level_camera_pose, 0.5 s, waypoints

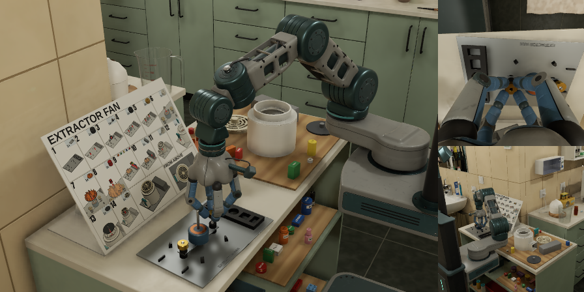R -23 728 1033, 0 100 0, -98 0 -21, 18, tips 0 -18 157, 19 0 157, 0 19 157, -19 0 157. Base. Camera 797, -1 47 88, 100 1 0
R494682508500600500402500479018t500500500i500500500m500500500r500500500 B500500500

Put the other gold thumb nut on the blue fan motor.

R494682509500600500402500479004t500509496i483500492m499482491r517500491
